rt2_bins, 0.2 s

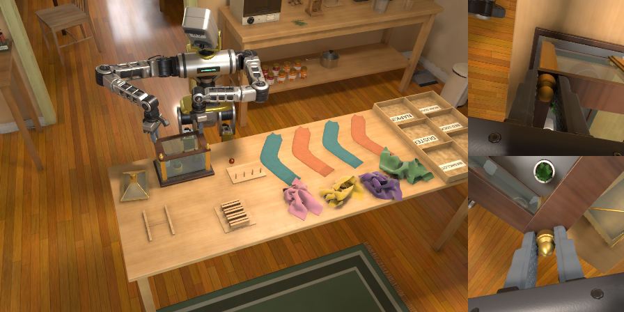R 368 -302 181, 0 0 -100, 86 -51 0, 19. L 335 -80 181, -1 0 -100, 99 12 0, 19. Base. Camera 1832 -248 1449, -70 16 -69, 20 98 3

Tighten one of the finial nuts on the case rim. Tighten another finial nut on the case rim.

0 128 128 128 128 128 127 177 128 128 128 128 128 127 177 128 128 128
